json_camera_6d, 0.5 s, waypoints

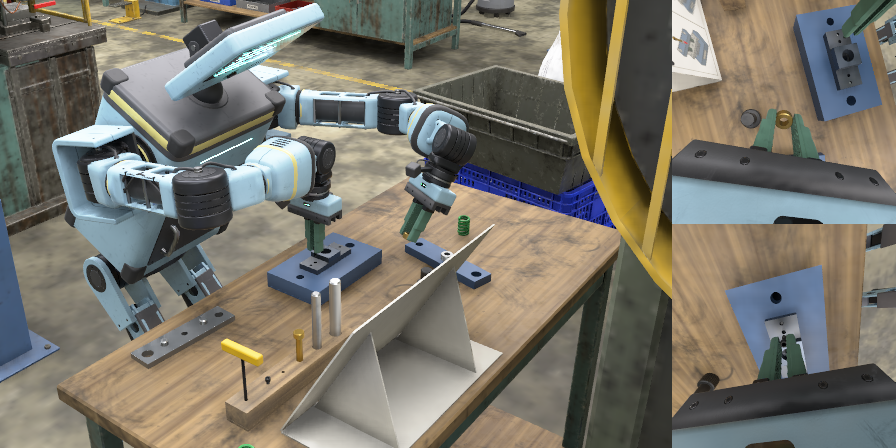R -44 46 1766, 1 89 46, -79 -28 55, 9. L 156 19 1750, -42 88 23, -43 -41 80, 22. Base. Camera 940, -1 -89 -46
{"right": {"position": [-0.044, 0.046, 1.766], "rotation": [-0.615, 0.364, -0.700, -0.789, -0.275, 0.549], "gripper": 0.009}, "left": {"position": [0.156, 0.019, 1.750], "rotation": [-0.800, -0.241, -0.550, -0.429, -0.412, 0.804], "gripper": 0.022}, "base": [0.000, 0.000, 0.000]}

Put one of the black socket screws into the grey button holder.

{"right": {"position": [-0.044, 0.055, 1.769], "rotation": [-0.491, 0.402, -0.773, -0.871, -0.218, 0.440], "gripper": 0.000}, "left": {"position": [0.156, 0.019, 1.750], "rotation": [-0.800, -0.241, -0.550, -0.429, -0.412, 0.804], "gripper": 0.000}, "base": [0.000, 0.000, 0.000]}
